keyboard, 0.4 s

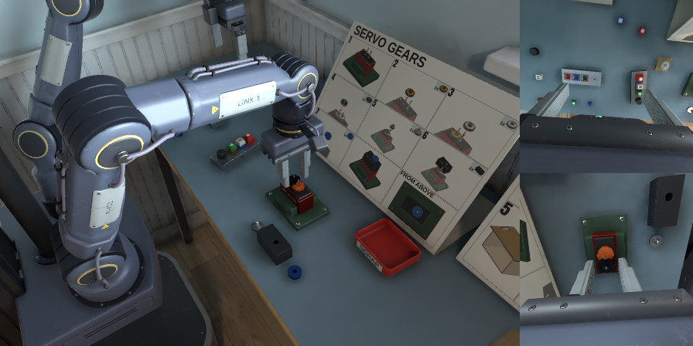R 22 579 596, 0 100 0, -86 0 -52, 35. L -108 454 901, 0 100 0, 53 0 -85, 110. Base. Camera 662, -6 69 72, 100 8 0

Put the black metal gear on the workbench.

R> f2 w1 x4
